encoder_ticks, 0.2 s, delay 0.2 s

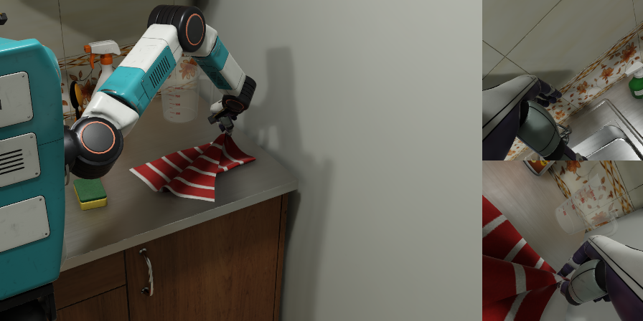R joints -44 131 -44 80 90 35 39, 399 -708 45, 3 -26 -97, 100 0 3, 0, tips 11 46 120, 17 55 121, 6 35 73, -8 29 64, -17 31 56. L joints 114 9 -87 87 72 -89 78, 564 -98 309, 0 0 -100, -100 0 0, 93, tips 15 10 122, 21 -103 119, 4 -105 123, -13 -106 119, -28 -102 98. Torso joints 350. Camera -1085 205 1086, 70 -46 -54, -53 -85 3
1545,3540,1550,2954,3069,2445,2487,0,11,46,120,17,55,121,6,35,73,-8,29,64,-17,31,56,3342,2153,1055,3043,2865,1037,2935,93,15,10,122,21,-103,119,4,-105,123,-13,-106,119,-28,-102,98,350

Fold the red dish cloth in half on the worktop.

1502,3517,1632,2900,2994,2387,2550,0,19,69,107,21,30,109,7,34,74,-8,29,66,-16,30,60,3342,2154,1056,3043,2866,1036,2934,93,15,10,122,21,-103,119,4,-105,123,-13,-106,119,-28,-102,98,349
